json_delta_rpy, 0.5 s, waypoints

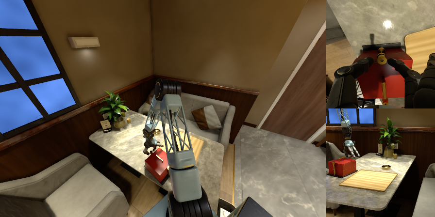R 610 -146 162, 0 0 -100, 7 -100 0, 39, tips 0 -32 175, 30 125 157, 0 30 178, -30 125 157. Base. Camera 12 151 1089, 67 -50 -55, -60 -80 0

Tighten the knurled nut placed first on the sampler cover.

{"arm": {"position": {"x": 1.3, "y": -5.2, "z": -0.1}, "rotation": {"roll": 0.1, "pitch": 0.0, "yaw": 2.3}, "grip": 0.25, "thumb": {"thumb_x": 0.0, "thumb_y": -0.6, "thumb_z": 0.0}, "index": {"index_x": 0.0, "index_y": 0.4, "index_z": 0.2}, "middle": {"middle_x": 0.0, "middle_y": 0.3, "middle_z": 0.1}, "ring": {"ring_x": 0.0, "ring_y": -0.3, "ring_z": 0.6}}, "base": {"forward": 0.0, "left": -0.1, "turn_left": 0.0}}
